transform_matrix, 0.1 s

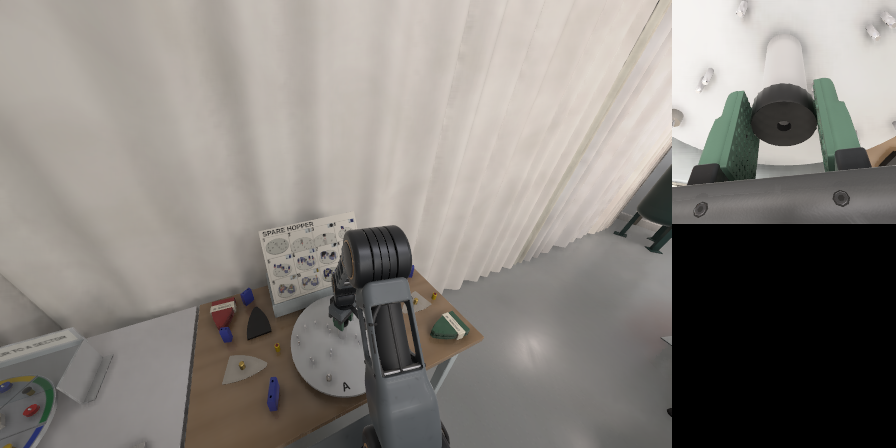R 458 -78 931, 0 0 -100, -46 89 0, 39. Base. Camera 23 133 1643, 78 -33 -54, -39 -92 0
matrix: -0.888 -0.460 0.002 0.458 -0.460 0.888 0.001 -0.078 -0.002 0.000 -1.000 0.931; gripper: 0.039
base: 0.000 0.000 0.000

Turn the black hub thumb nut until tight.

matrix: -0.998 -0.059 0.002 0.457 -0.059 0.998 0.000 -0.080 -0.002 0.000 -1.000 0.930; gripper: 0.035
